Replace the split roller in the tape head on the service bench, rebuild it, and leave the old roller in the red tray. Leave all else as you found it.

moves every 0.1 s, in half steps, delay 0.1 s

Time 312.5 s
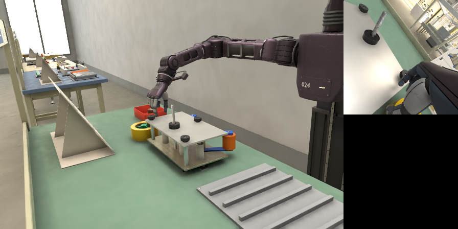C517 R483577515500600500439500421029t513509605i513564605m506536562r491534555l482533550e548522574

R470500451i500505500e471494453
R455500479i500503500
R463498510
R479498528
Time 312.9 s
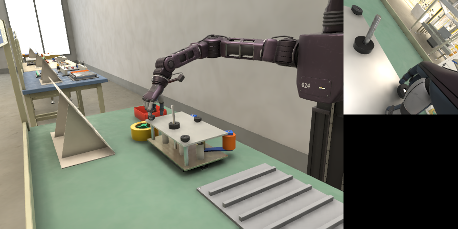C517 R477577508501600501440501420032t513509605i513571605m506536562r491534556l482533550e543521566

R488498530
R497498531i499496500
R507498534i499494500
R524498529i500492500
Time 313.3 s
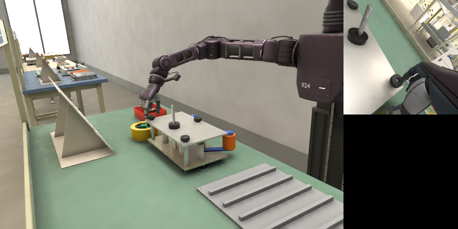C517 R475577513500600500440501420034t513509605i512575605m506536562r491534555l482533550e543522567

R548498518i501492500
R555498492i502494500
R543498456i501498500
R509500441i500502500
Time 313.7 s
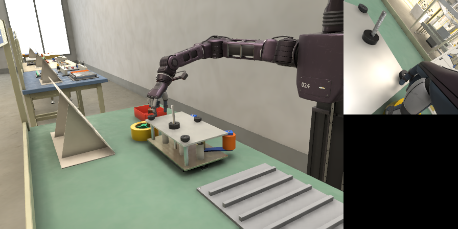C517 R484577513500600500439500421030t513508605i513566605m506536562r491534556l482533550e547522573

R470500451i500503500e471490453
R456500481
R463498510
R479498528
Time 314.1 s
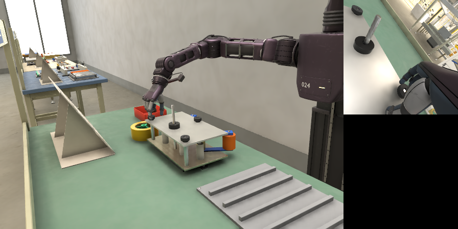C517 R478577507501600501440501420031t513509605i513570605m506536562r491534556l482533550e543521566

R488498530
R495498532
R505498535i499494501
R525498531i499493501
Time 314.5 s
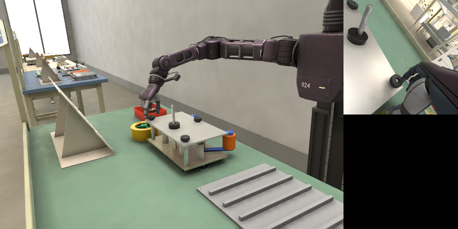C517 R475577513500600500440501420034t513509605i513575605m506536562r491534556l482533550e543523567

R550498519i500492501
R555498492i501494500
R541498456
R509498441i501502500
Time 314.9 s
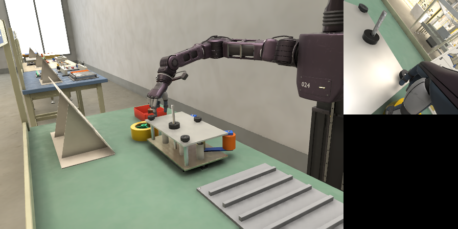C517 R483577515500600500439500421030t513508605i512566606m506536562r491534556l482533550e548523574

R472500451e471490453
R455500479i500503500
R463498510
R479498528
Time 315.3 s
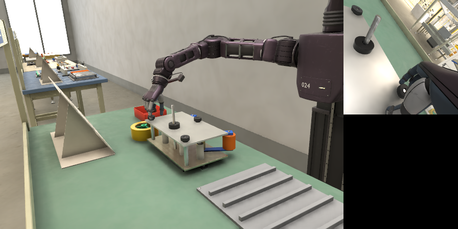C517 R477577508501600500440501420032t513509605i513570606m506536562r491534556l482533550e543522566

R488498530
R495498532
R505500535i500494500
R525500531i500493500
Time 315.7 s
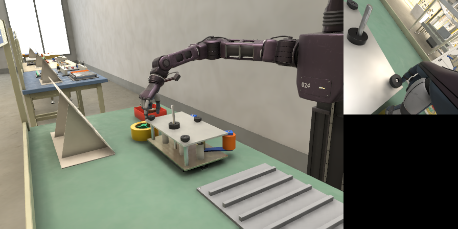C517 R475577514500600500439501420033t513509605i512573605m506536562r491534556l482533550e544523568

R550498517i501494500
R554496490
R540498454i501499500
R509498441i500502500e484490474
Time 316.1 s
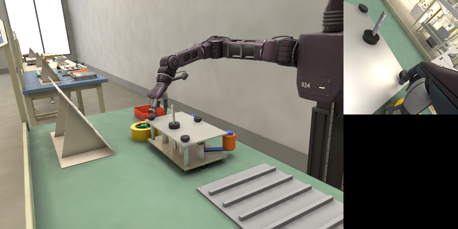C517 R484577513500600500439500421030t513508605i513567605m506536562r491534556l482533550e547523573

R473500453e472492455
R456500481e475496458
R463500510
R476498526
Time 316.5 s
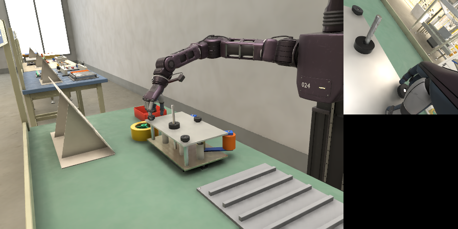C517 R477577508501600500440501420032t513509605i513571605m506536562r491534556l482533550e543522566

R486498531
R495498532
R507498534i499494500
R527498530i500493500
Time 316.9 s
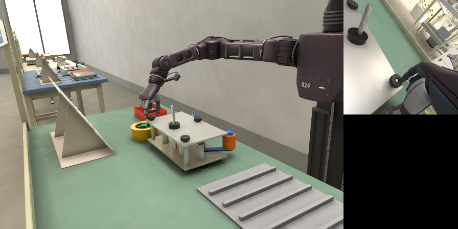C517 R475577514500600500439501420034t513509605i512574605m506536562r491534556l482533550e544523568

R548498520i500492500
R555498492
R541498456i501499500
R509498441i501502500
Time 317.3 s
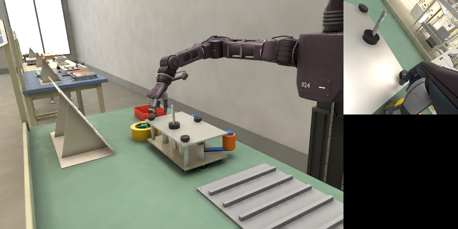C517 R484577513500600500439500421030t513508605i512567605m506536562r491534556l482533550e547523573

R472500451i500503500
R452502469i500502500
R451502485e473502453
R466500494e483502468
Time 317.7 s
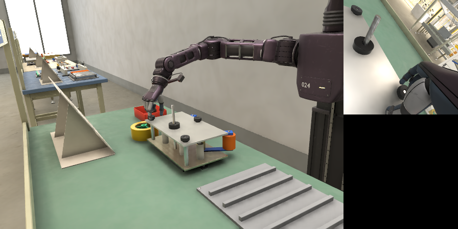C517 R476577506501600501440501420031t513509605i513569605m506536562r491534556l482533550e541522564

Re492500486
R498498501
R502498499
hold
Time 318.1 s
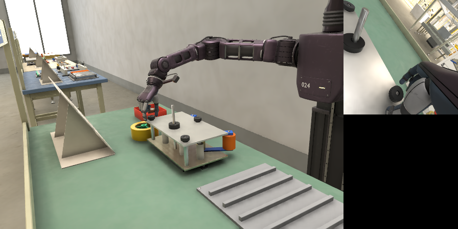C517 R474577506501600500439501420031t513509605i513569605m506536562r491534556l482533550e540522562

hold
hold
R503498501
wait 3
Rt500505500i500495500
hold
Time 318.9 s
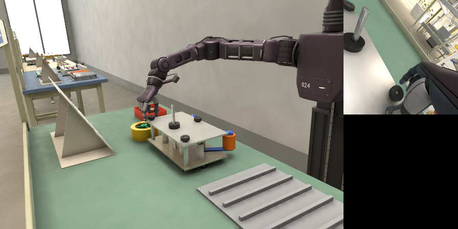C517 R474577506500600500439501420031t513509605i513569605m506536562r491534556l482533550e540522562

Rt500505500i500495500
Rt500504500i500495500
Rt500504500i500495500
Rt500504500i500495500
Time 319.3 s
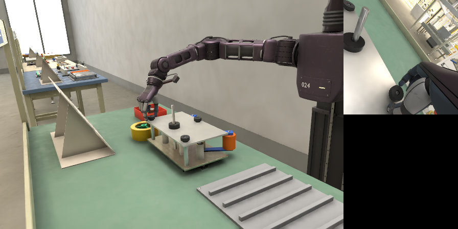C517 R474577506500600500439501420022t513515605i513562605m506536562r491534556l482533550e540522562

Rt500504500i500496500
Rt500505500i500496500
Rt500505500i500496500
Rt500505500i500498500
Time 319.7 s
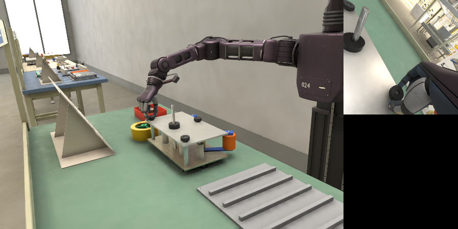C517 R474577506500600500439501420015t513520605i513558605m506536562r491534556l482533550e540522562

Rt500501500
Rt501514496i502486496m500500499r500500499l500500499
Rt502526490i504474490m500500497r500500497l500500498
Rt504534484i506467483l501500498
R502498499500504500500m500500497l501501498
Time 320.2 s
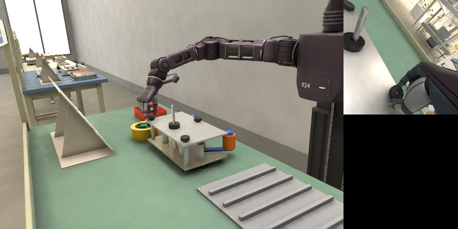C517 R473577506500600500439501420010t512523604i516556605m506536560r491534553l482533548e540522562

R504498499500514500500i503467483m500500497r500500498l501501498
R502498499501524502500r500500498
R502496499501530502500t506533485i505468484m500500497r500500498l500500498
R502498499500534500500
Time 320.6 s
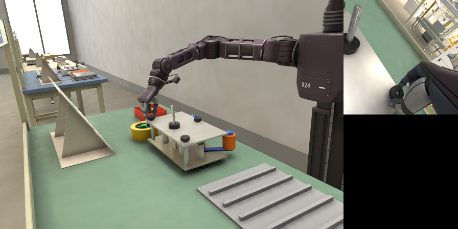C517 R474577506500600501428500430010t512523604i513555605m506536557r492534551l482534546e541521563

R502498499500536500500m500500497r500500498l500500498
R502498499500538500500
R502498499500540500500
R502498499500540500500m500501499r500501498l500501499
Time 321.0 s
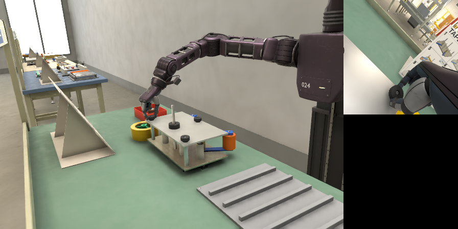C517 R474577506500600500412501452010t513523604i514555605m506536554r492534549l482534544e541518562

R502498499500538500500
R501498497501538502500
R501498497501538502500
R501496497500530500500
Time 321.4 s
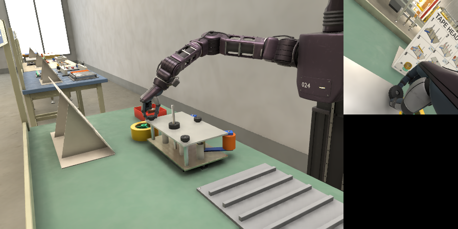C517 R474577506500600501403500474011t513522604i514555605m506537553r492534548l482535544e541517561

R501496497500516500500
hold
hold
R502498499500516500500
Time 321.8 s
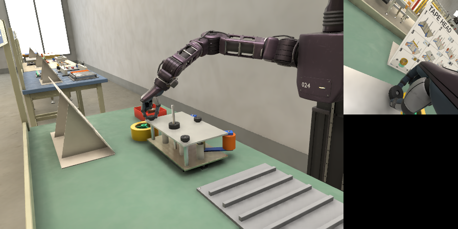C517 R474577506500600501401500485011t512522604i514555605m506537553r492534548l482535544e540516559

R502498499500530500500
R501498497500538500500
R501498497500538500500
R500498500500538500500t508534484m500501499r500501499l500501499
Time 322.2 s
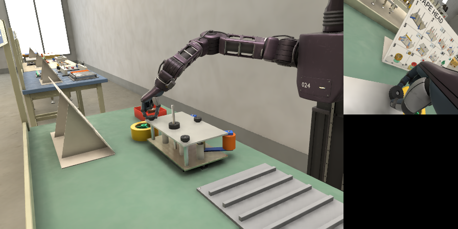C517 R474577506500600500400500509011t511522604i514555605m506537553r492534548l482535544e539516555

R502498499500540500500
R502498499500540500500
R502498499500540500500
R502498499500540500500
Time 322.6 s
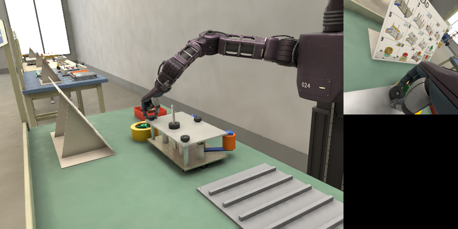C517 R474577506500600500407500536011t510522604i514555605m506538552r492535547l481536543e537516550

R502498499500538500500e491496465
R502498499502538499500t512534484r500501500e493488460
R502498499502536499500e495486459
R502496499500524500500
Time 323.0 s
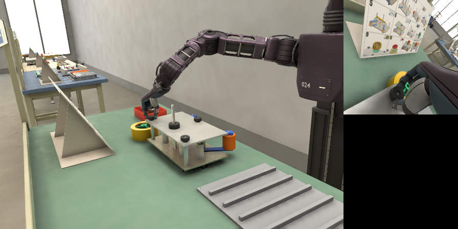C517 R474577506500600500420500559011t508522604i515555605m506538552r492536547l482536543e535514542

Rt515535484i504470485
hold
hold
hold
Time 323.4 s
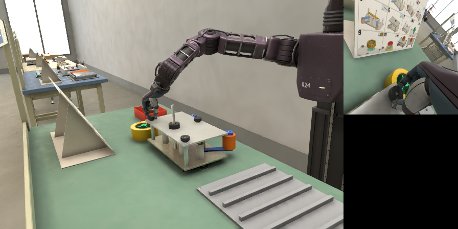C517 R474577507500600500422500563011t510522604i513554605m506538552r492536547l482536543e535514541

Rt507519494i502485495
R498496494t498500500i500501500
R498496494500494500500t499498500i501503500
R500498496500486500500t500497500i501504500
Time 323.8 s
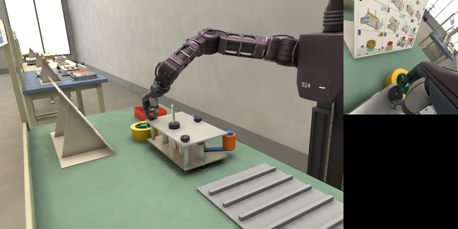C517 R474577506500600500422500563014t508520605i513555605m506538552r492536547l482536543e535514541

R503498497500476500500t502490499i500510500m500499502r500500501l500500501
R504500499500470500500t504486499i499515500m500498506r500497503l500498504
R503500501500466500500t503490500i499510500m500499507r500499504l500499503
R502498499501462502500t503496500m500499506r500499503l501498504e508498531
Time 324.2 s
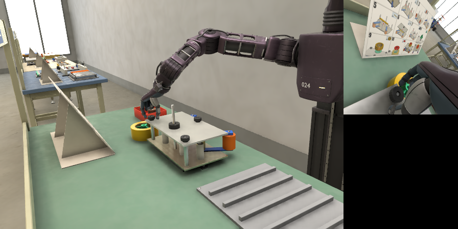C517 R473577506501600500411500545032t511508604i513569605m506536557r492534550l481534546e536514546

R504498499500462500500t501501500m499500504r500501504l500500502
R504498499500462500500m499500503
R503498501498462501500t500501500l500500501e508516538
R503498501498462501500r500499502l501499502
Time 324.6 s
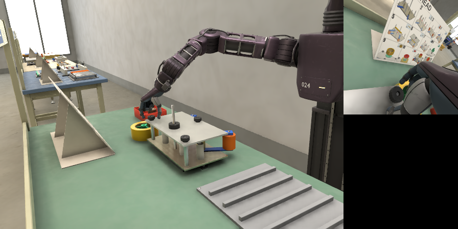C517 R474577506500600500402500518032t512508604i513570605m505536562r492535553l481534548e538514553

R503498501500464500500r500499502l501499502
R502500499500462500500
R503500497500462500500l500500501
R502498499500462500500
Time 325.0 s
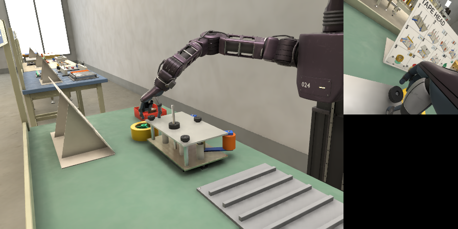C517 R473577506500600501400500491032t512509604i513570605m505536562r492534555l482533550e540516558

R502498499500462500500
R502498499500464500500
R504498499500462500500
R504498499499462498500
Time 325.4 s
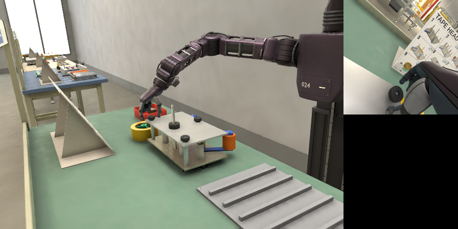C517 R474577506500600501407500464032t512509604i513570605m505536562r492534555l482533550e541518562

R502498499499462498500
R503500501500462500500
R502500499498462501500
R502498499500462500500
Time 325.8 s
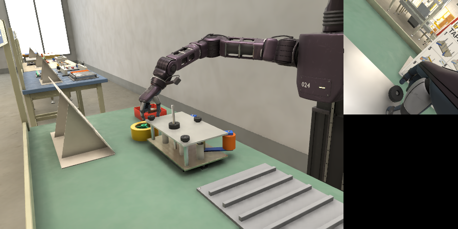C517 R474577506501600500420501440032t512509604i513570605m505536562r492534555l482533550e541521563

R502498499501464502500
R504498499501466502500
R504498499500472500500e498504494
R504498499500480500500
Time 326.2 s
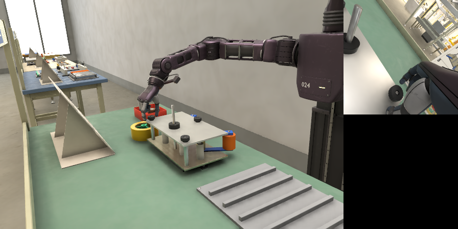C517 R474577506500600501436500423032t512509604i513570605m505536562r492534555l482533550e541523562

hold
hold
hold
Rt500506500i500495500
hold
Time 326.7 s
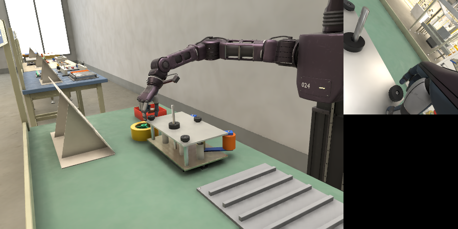C517 R474577506500600501439500420030t512510604i513569605m505536562r492534555l482533550e541523562

Ri500495500
Rt500504500i500495500
Rt500504500
Ri500496500
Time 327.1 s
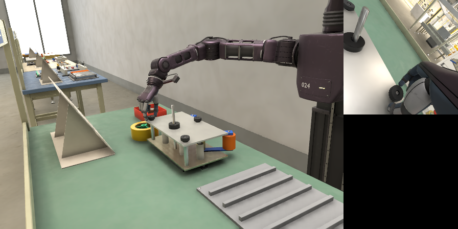C517 R474577506500600501439500421021t512516604i513562605m505536562r492534555l482533550e541523562

Rt500503500i500496500
Rt500503500i500496500
Rt500503500i500496500
Rt500503500i500496500
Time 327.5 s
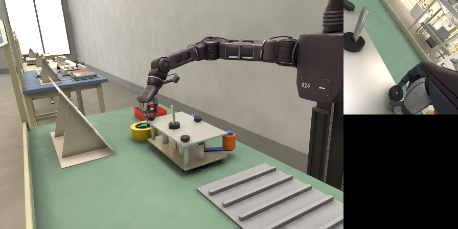C517 R474577506500600501439500421015t513519604i513559605m505536562r492534555l482533550e541523562

Rt500503500i500496500
Rt500503500i500501500
R502498499500504500500t501505499i501494498
R502498499500514500500t502518495i503481494m500500498r500500498l500500498
R502500499500524500500t503529488i505470486m501500497
R502498499500530500500t504532486i505468485r500500497l501500498
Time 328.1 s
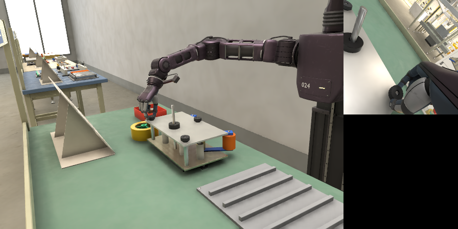C517 R473577506500600501434501425011t512522604i514556605m505536561r492534554l482533549e541522563

R503498501500534500500t505533486m500500497l501501498
R503498501500536500500t507532486i505469485r500500498
R503498501501538502500t509533485m500500497r500500498l500500498
R504498499500540500500r500500498l500500498
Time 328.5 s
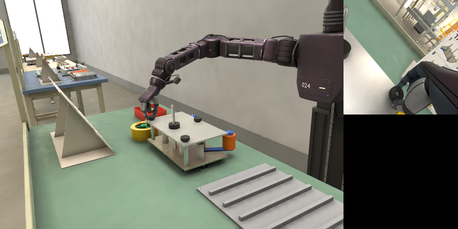C517 R473577506500600500420501440010t508523604i513555605m505536558r492534552l483534547e541520563

R503498497500540500500
R503498497500538500500t510531486m500500498r500500498l500500498e498484490
R505498496501538502500
R504498499501540502500t514531485m500500498r500500498l500501498e492500486
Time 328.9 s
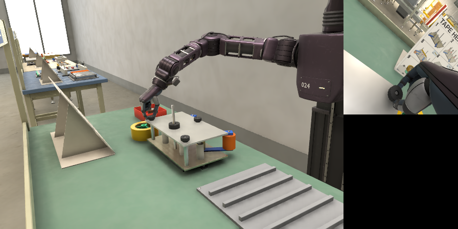C517 R473577506500600500405500467008t506524603i514554605m506536555r492534550l482534545e541516561

R504498499500532500500
Rt517531485m500501499r499501499
R506496493
Rt513529486i505474486m500501499
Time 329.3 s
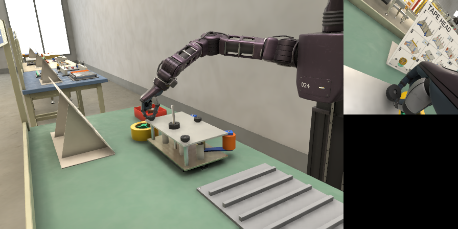C517 R473578508500600500401500485005t508526603i514551604m506537553r492534548l482535543e540517560

hold
Rt510522491i504480491r500501499
Rt504508498i501493498r500501500
R505494485t500499500i500501500r500499500
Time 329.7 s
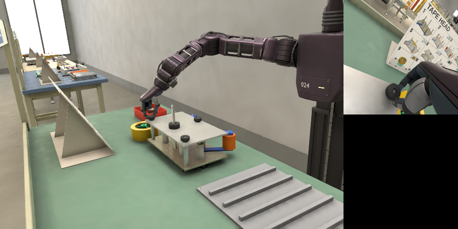C517 R473578508500600500401500485006t509526603i513551604m506537552r491535547l482535543e540517560

R506494487t501497500i500503500r500499500
R505490490t502496500i500504500
R505476492t506483501i501517501m500499504r500500503l500500502
R502466499t508469500i501533499m500498506l500499503
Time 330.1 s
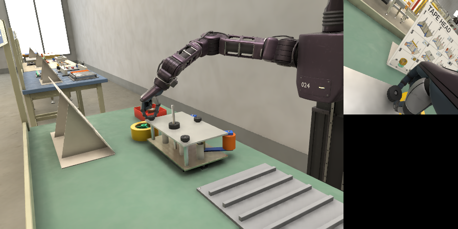C517 R473576506500600500401500485015t507520603i513557605m506537553r492534548l482535543e540516560

R484476525502498499500t506467499i501532498m500498506r500501504l500499505
R464494552502494499500t502481498i500518497m500500505r500500504l500499504
R452518570500494500500t500495499i500504499m500501504r500499504
R448536576500494500500
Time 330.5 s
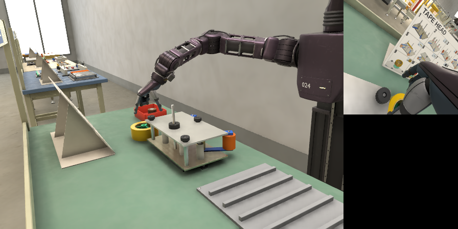C517 R468573513500600500402500482062t513488602i513590603m506536560r492534553l482533548e541518562

R449544573500494500500r500500502l500500501
R454546565r500500501
R472544543501496502500
R488538520l501500501
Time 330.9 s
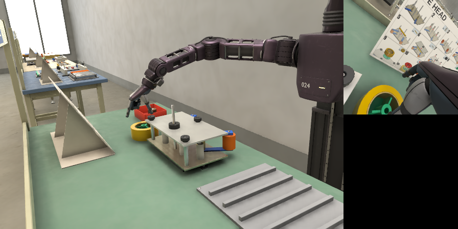C517 R458582528501600500402501479060t513490603i513589604m506536562r492534555l482533549e540525561

R500522504
hold
hold
R502498499
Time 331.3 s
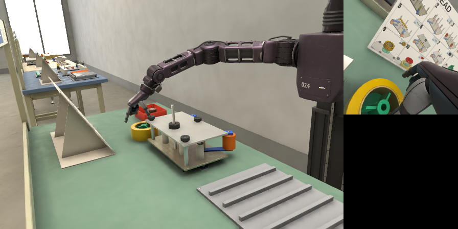C517 R457587529500600501403500478061t513490603i513589604m506536562r492534555l482533550e540526561

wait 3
R504498499
hold
Rm500500502
Ri502500500m499502515
Ri505500501m498519535
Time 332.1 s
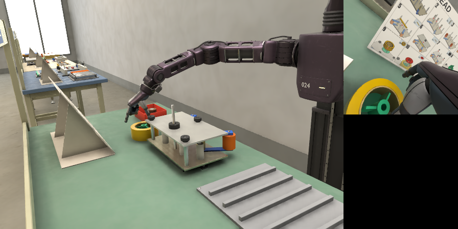C517 R457587529500600501403500478060t513490603i514589604m505536566r492534555l482533550e540526561

Ri506500500m499538538
Rm501546527
Rm502534509
Rm501520501
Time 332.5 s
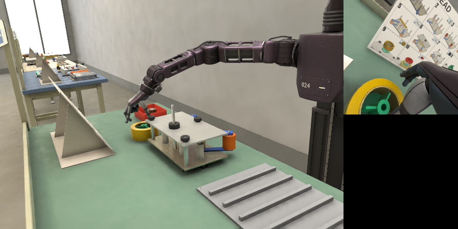C517 R457587529500600501403500478080t513490603i519586605m505581606r492534555l482533550e540526561

hold
hold
hold
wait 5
R504510499
